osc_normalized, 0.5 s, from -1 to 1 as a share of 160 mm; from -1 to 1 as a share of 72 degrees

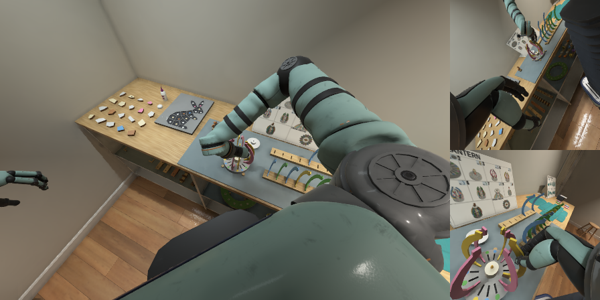R 353 -239 171, 36 -20 -91, -57 -82 -4, 1, tips 12 31 105, 18 43 106, 4 46 105. L 383 367 334, 0 -2 -100, -34 94 -2, 46, tips 12 -10 104, 18 -69 106, 3 -69 106. Base. Head -25 55. Camera 59 -29 709, 52 -24 -82, -42 -91 0

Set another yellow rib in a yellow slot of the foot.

[0.002, -0.002, -0.041, 0.000, 0.000, 0.000, 1.00, 0.000, 0.000, 0.000, 0.000, 0.000, 0.000, 0.000, 0.000, 0.000, 0.000, 0.000, 0.000, 0.000, 0.000, 0.000, -0.15, 0.000, 0.000, 0.000, 0.000, 0.000, 0.000, 0.000, 0.000, 0.000, 0.000, 0.000, 0.000, 0.000, 0.000]
